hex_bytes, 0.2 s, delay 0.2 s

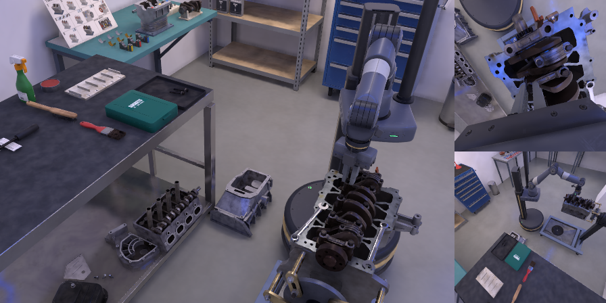R 377 851 1020, 0 100 0, 79 0 -61, 13. Base. Camera 1864, 1 60 80, 100 -2 0

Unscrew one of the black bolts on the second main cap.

80680480180A7FD2DFFFF800800800
